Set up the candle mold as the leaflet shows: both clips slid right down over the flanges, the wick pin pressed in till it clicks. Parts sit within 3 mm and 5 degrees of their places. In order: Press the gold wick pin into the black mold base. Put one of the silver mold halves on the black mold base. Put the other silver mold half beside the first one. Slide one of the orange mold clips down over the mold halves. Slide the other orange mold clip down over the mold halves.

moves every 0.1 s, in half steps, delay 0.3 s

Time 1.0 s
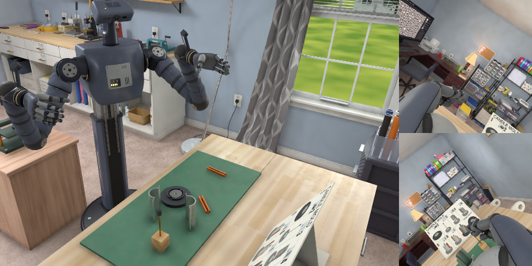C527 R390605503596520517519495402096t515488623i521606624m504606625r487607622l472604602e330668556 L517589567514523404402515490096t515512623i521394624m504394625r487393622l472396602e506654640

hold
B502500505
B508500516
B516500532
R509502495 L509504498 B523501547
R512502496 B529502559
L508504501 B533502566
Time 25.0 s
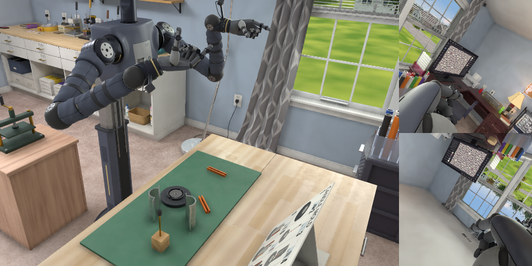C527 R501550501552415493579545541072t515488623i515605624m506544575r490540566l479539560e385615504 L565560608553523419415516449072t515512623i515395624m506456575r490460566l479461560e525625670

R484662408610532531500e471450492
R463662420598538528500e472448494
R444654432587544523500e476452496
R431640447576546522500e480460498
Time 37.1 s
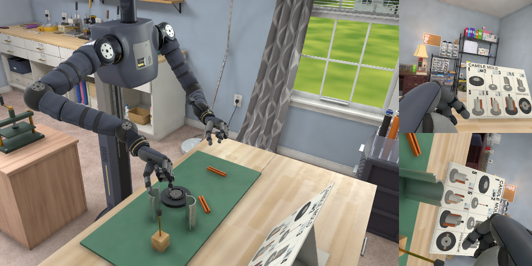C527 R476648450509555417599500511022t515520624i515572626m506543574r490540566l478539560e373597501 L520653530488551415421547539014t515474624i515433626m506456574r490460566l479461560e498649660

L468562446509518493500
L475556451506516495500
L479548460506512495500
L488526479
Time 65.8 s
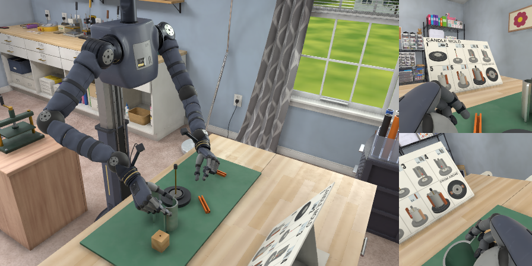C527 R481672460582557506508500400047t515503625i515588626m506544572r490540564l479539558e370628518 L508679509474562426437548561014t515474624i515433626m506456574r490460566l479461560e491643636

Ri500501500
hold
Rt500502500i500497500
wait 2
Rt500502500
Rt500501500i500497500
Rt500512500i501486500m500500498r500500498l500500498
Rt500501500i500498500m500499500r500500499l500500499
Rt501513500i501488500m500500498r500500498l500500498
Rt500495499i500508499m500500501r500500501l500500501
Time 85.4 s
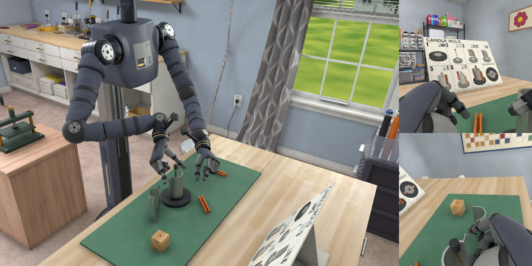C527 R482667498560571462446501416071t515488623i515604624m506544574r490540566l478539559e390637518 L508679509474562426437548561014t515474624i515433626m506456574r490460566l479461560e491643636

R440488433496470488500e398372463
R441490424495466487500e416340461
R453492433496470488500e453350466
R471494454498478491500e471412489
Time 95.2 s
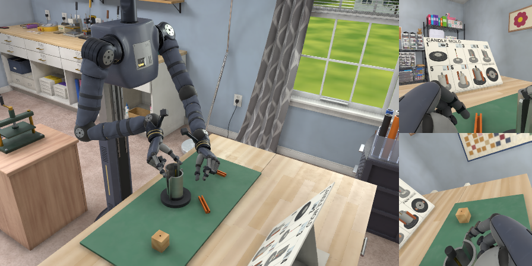C527 R481663500571554455446502416052t516502625i515595626m506545563r490543556l478542551e385658560 L508679509474562425437548561014t515474624i515433626m506456574r490460566l479461560e491643636

R498504501496500501500
R497510500492498503500
hold
hold
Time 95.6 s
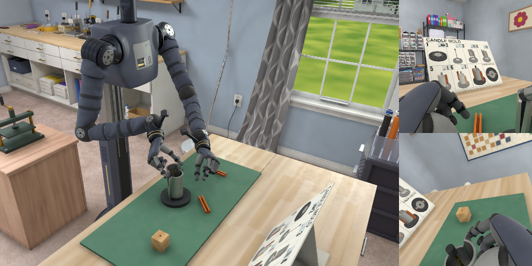C527 R481663500571554455446501416052t516502625i515595626m506545563r490543556l478542551e385658560 L508679509474562426437548561014t515474624i515433626m506456574r490460566l479461560e491643636

hold
hold
R503502500
R503504500
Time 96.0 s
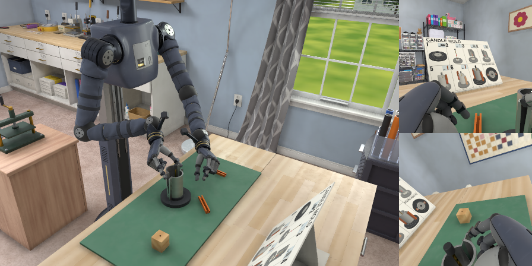C527 R481664500571554454447498415052t516502625i515595626m506545563r490543556l478542551e384658560 L508679509474562426437548561014t515474624i515433626m506456574r490460566l479461560e491643636

R501504502
R498504501
R497504502t501537496
R497504502
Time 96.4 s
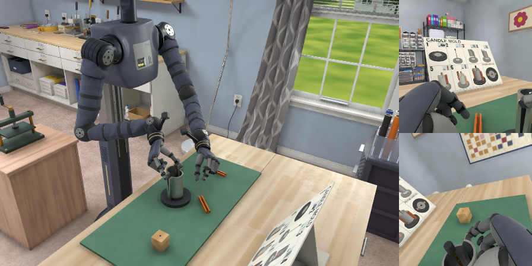C527 R481665500571554454447498415052t516502625i515595626m506545563r490543556l478542551e384658560 L508679509474562426437548561014t515474624i515433626m506456574r490460566l479461560e491643636

Re499498496
hold
R500504500
hold
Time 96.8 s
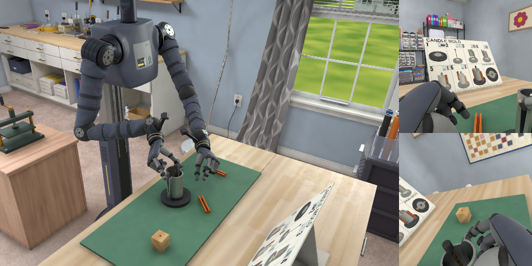C527 R481665500571553454447498415052t516502625i515595627m506545563r490543556l478542551e384658560 L508679509474562425437548561014t515474624i515433626m506456574r490460566l479461560e491643636

hold
R500498500
R500494500
R502492499
R503490498
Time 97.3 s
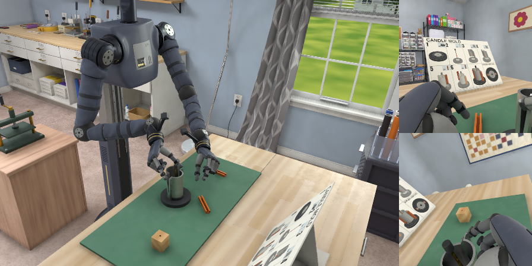C527 R481665500571553454447498415052t516502625i515595627m506545563r490543556l478542551e384658560 L508679509474562425437548561014t515474624i515433626m506456574r490460566l479461560e491643636

R502492499
hold
hold
hold
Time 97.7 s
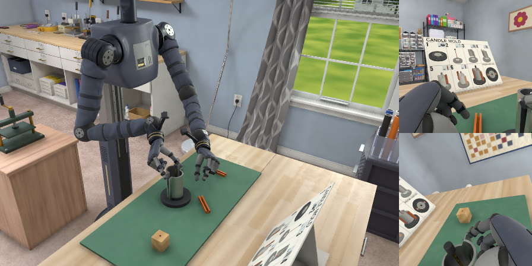C527 R481664500571554454447498415052t515502625i515595626m506545563r490543556l478542551e384658559 L508679509474562426437548561014t515474624i515433626m506456574r490460566l479461560e491643636

R501504502
R503506500
R501506502
R498506501
R496506501
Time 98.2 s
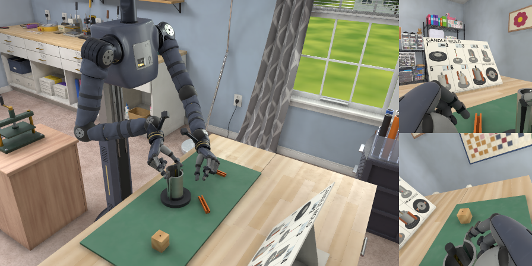C527 R481664500571554454447498415052t515502625i515595626m506545563r490543556l478542551e385658560 L508679509474562426437548561014t515474624i515433626m506456574r490460566l479461560e491643636

R496506501
hold
R498504501
hold
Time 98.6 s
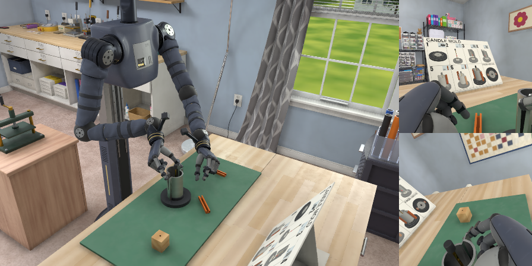C527 R481665500571553454447498415052t515502625i515595627m506545563r490543556l478542551e384658560 L508679509474562426437548561014t515474624i515433626m506456574r490460566l479461560e491643636

hold
R500500500
R500494500
R500492500
R502490499
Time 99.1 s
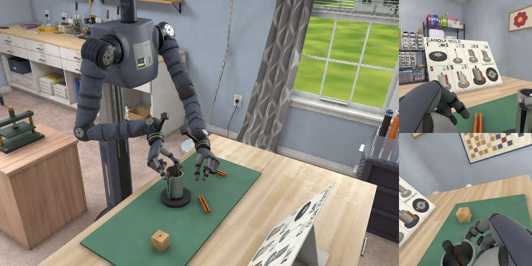C527 R481665500571553454447498415052t516502625i515595627m506545563r490543556l478542551e384658560 L508679509474562425437548561014t515474624i515433626m506456574r490460566l479461560e491643636

Rt503538496
hold
hold
R501500502
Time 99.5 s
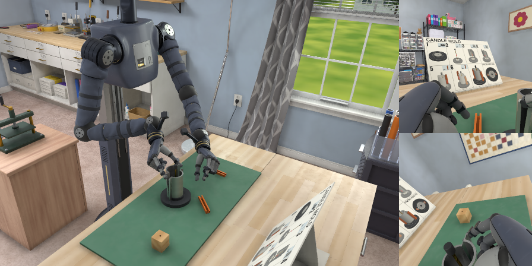C527 R481664500571554454447498415052t515502625i515595626m506545563r490543556l478542551e384658560 L508679509474562426437548561014t515474624i515433626m506456574r490460566l479461560e491643636

R502500503
hold
hold
hold
R502502499
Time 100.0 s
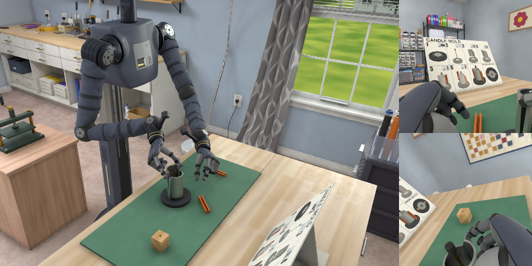C527 R481664500571554454447498415052t515502625i515595627m506545563r490543556l478542551e385658560 L508679509474562426437548561014t515474624i515433626m506456574r490460566l479461560e491643636

R502506499e502500493
R500506500e499500496
R498506501e497498500
R497504502e498498501
R497506502
